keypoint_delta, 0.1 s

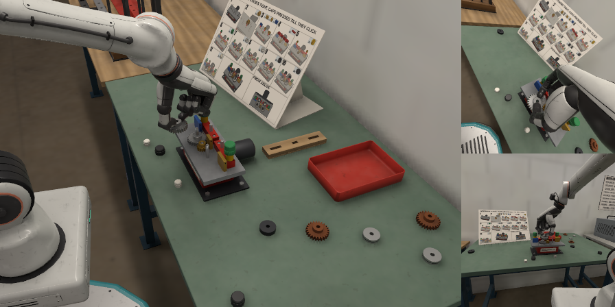R -127 623 869, -14 99 -5, 57 12 81, 6, tips 25 47 155, 25 84 156, 9 65 89, -15 61 80, -32 60 72. Base. Camera 755, 0 64 77, 100 0 0

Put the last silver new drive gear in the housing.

R523499472501499501494498491t502518491i503483490m500500500r500500500l501500500 B500500500
